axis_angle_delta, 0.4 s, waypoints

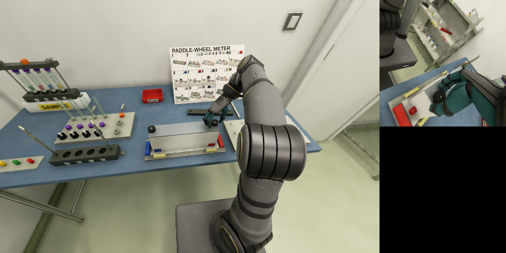R 387 6 140, 0 0 -100, -30 95 0, 37, tips 13 14 105, 20 64 106, 5 63 105. Base. Head -7 47. Camera 19 149 529, 68 -8 -73, -12 -99 0

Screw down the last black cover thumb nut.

position: 0.4 0.1 0.1; rotation: -0.01 0.00 -1.00 3.5; gripper: 2.3; thumb: 0.0 0.8 0.0; index: 0.0 -0.6 0.0; middle: 0.0 -0.5 0.0
base: 0.0 0.0 0.0
